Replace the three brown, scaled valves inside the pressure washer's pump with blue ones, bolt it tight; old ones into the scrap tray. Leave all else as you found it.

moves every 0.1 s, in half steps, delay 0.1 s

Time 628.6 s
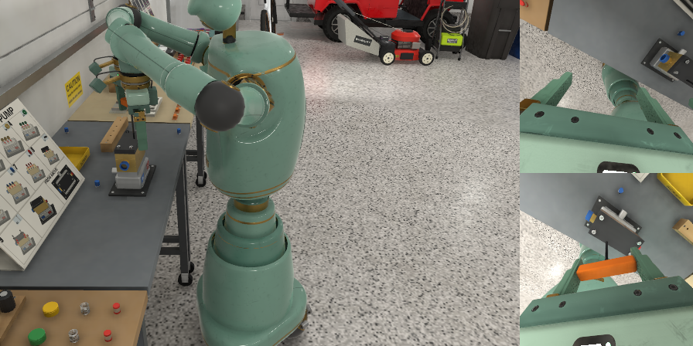C530 R414624543500600500429500570079e398571613 L434617488500600501470499595110e486576440

R504502465500528502500
R503502475498522502500
R501502486498514500500
hold
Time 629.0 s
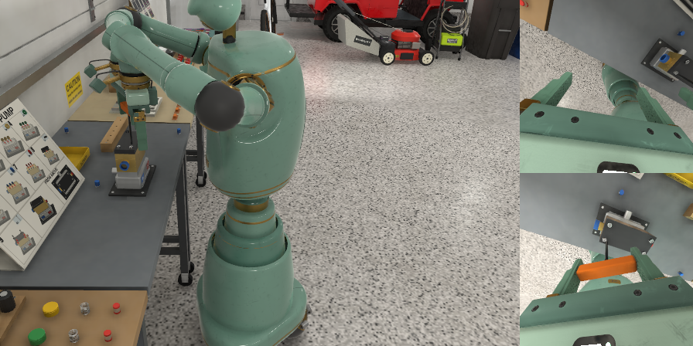C530 R414625536499600500445499583079e400572606 L434617488500600501470499595110e486576440

hold
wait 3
R500500500
hold
hold
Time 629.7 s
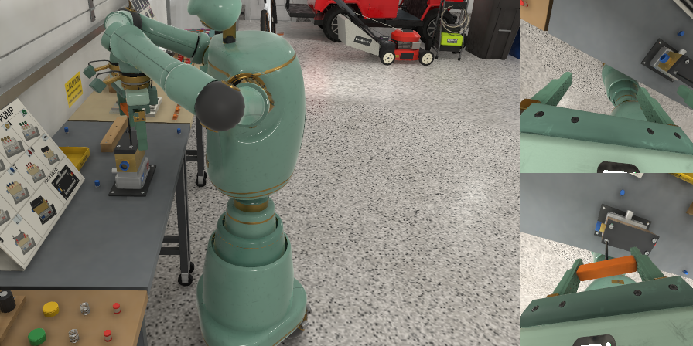C530 R414625535499600500447500585079e400573606 L434617489500600501470499595110e486576440

hold
R502500500
R502502500
R502504500
R500506500
R500506500
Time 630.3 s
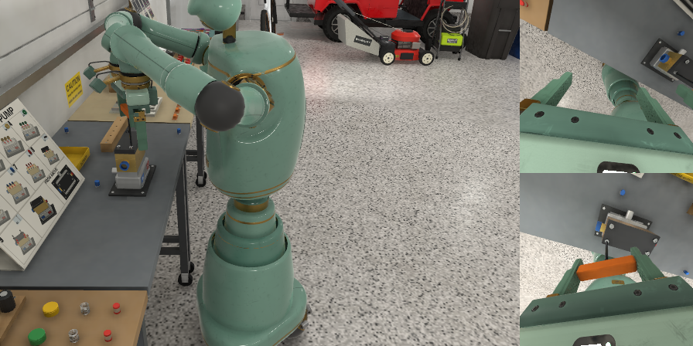C530 R414626535499600500447500585079e400573606 L434617489500600501470499595110e486576440

R502506500
R502504500
hold
hold
R500498500
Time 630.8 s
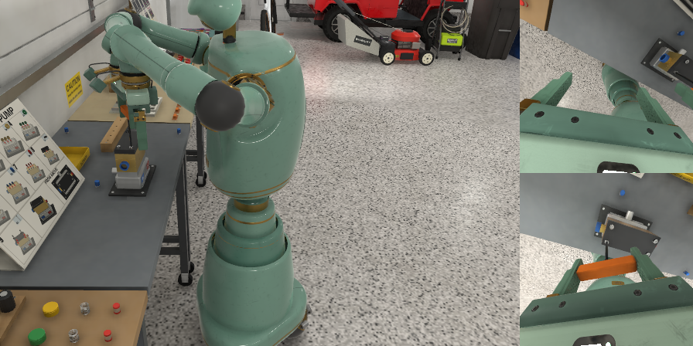C530 R414627535499600500447500585079e400573605 L434617489500600501470499595110e486576440

hold
hold
hold
hold
hold
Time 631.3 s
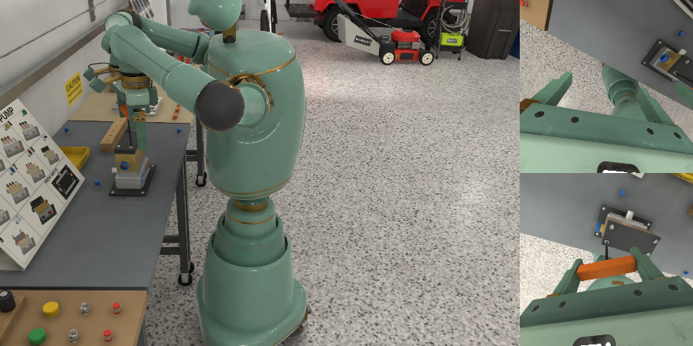C530 R414626535499600500447500585079e400574606 L434617489500600501470499595110e486576440

R502500500500486500500
R502498500500470500500
R502498500500464500500
R502498502498464500500
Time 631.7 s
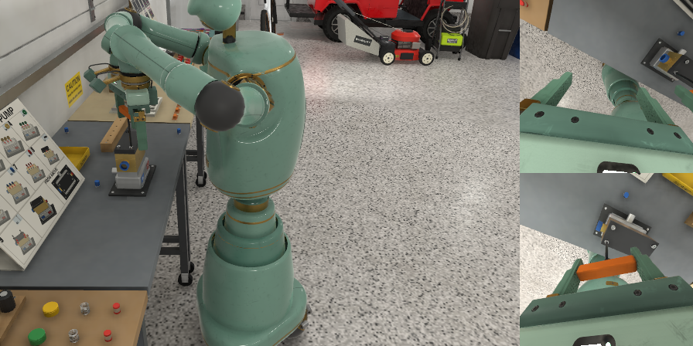C530 R414626535499600500435500576079e400573605 L434617489500600501470499595110e486576440

R502498502498464500500
R504498501500464500500
R504498501500464500500
R502498500500464498500
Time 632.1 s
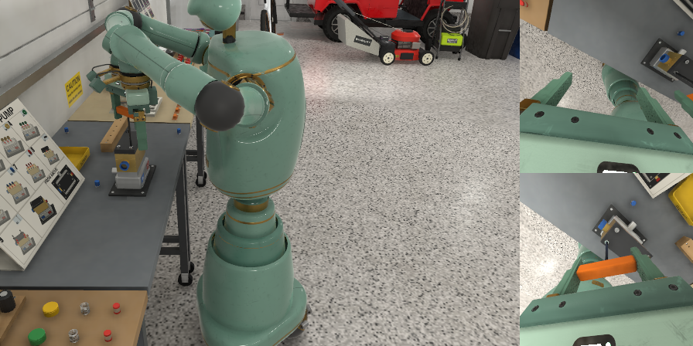C530 R414626535499600499417499555079e400572606 L434617489500600501470499595110e486576440

R502498500500466498500
R502498500500466498500
R502498500500464498500
R504498499500464500500
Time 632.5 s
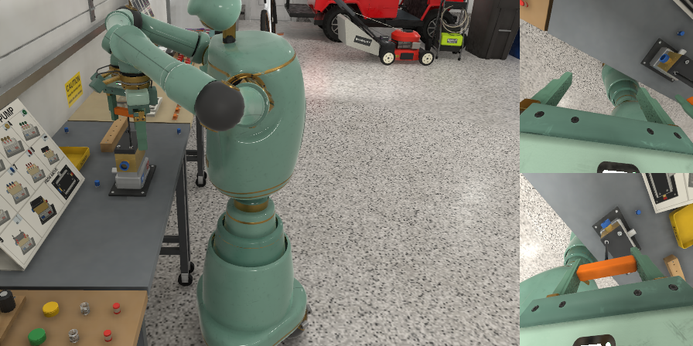C530 R414626535500600500405500531079e401571606 L434617489500600501470499595110e486576440

R502498502498464500500
R502498502498468498500
R502498500500480498500
hold
